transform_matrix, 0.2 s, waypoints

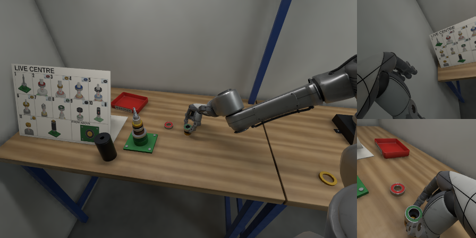R 622 -253 37, 0 39 -92, 100 0 0, 18, tips 15 26 133, 17 72 135, 7 49 68, -11 47 60. L 460 523 501, 0 0 -100, -100 0 0, 104, tips 9 10 133, 25 -112 135, 7 -113 135, -11 -113 131. Base. Head -20 41. Camera 133 -28 558, 70 -26 -66, -34 -94 0
right matrix: 0.003 1.000 0.003 0.622 0.921 -0.004 0.390 -0.253 0.390 0.001 -0.921 0.037; gripper: 0.018; thumb: 0.015 0.026 0.133; index: 0.017 0.072 0.135; middle: 0.007 0.049 0.068; ring: -0.011 0.047 0.060
left matrix: 0.000 -1.000 -0.002 0.460 -1.000 0.000 -0.001 0.523 0.001 0.002 -1.000 0.501; gripper: 0.104; thumb: 0.009 0.010 0.133; index: 0.025 -0.112 0.135; middle: 0.007 -0.113 0.135; ring: -0.011 -0.113 0.131
base: 0.000 0.000 0.000
head: -0.351 0.724

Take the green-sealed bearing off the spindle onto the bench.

right matrix: 0.003 1.000 0.002 0.622 0.921 -0.004 0.390 -0.253 0.390 0.001 -0.921 0.037; gripper: 0.003; thumb: 0.015 0.034 0.132; index: 0.018 0.064 0.133; middle: 0.007 0.048 0.068; ring: -0.011 0.046 0.061
left matrix: 0.000 -1.000 -0.001 0.460 -1.000 0.000 0.000 0.523 0.000 0.001 -1.000 0.501
